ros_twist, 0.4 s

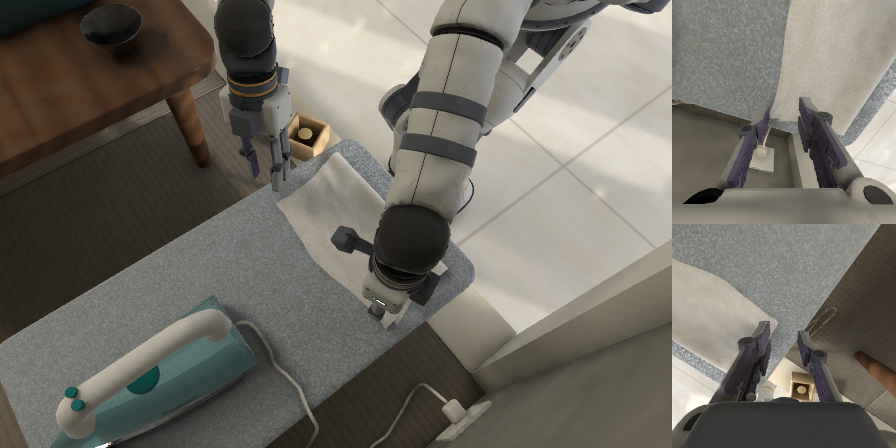R 554 52 266, 12 21 -97, 54 -83 -12, 35. L 531 317 252, -5 -3 -100, -93 -37 5, 37. Camera 725 422 879, -30 -34 -89, -80 60 4

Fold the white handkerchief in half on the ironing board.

right_twist: {linear: {x: 0.001, y: 0.043, z: -0.018}, angular: {x: -0.18, y: 0.14, z: 0.58}}
right_gripper: {position: 0.032}
left_twist: {linear: {x: 0.020, y: 0.039, z: 0.004}, angular: {x: 0.02, y: 0.01, z: 0.67}}
left_gripper: {position: 0.033}
